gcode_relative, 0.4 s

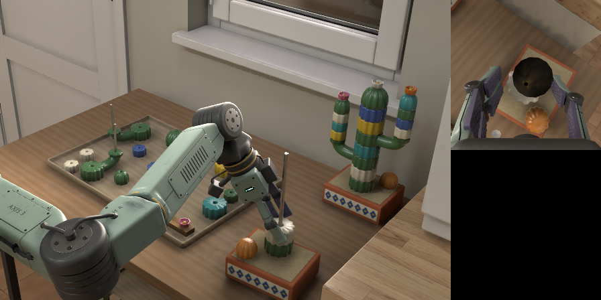R 632 -412 117, 29 -41 -86, -81 -59 0, 69. Base. Camera -208 -955 860, 67 54 -50, 64 -77 3

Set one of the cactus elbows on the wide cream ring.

G91 G1 X-7.2 Y34.5 Z18.2 A0.0 B-0.1 C3.5 S68.8
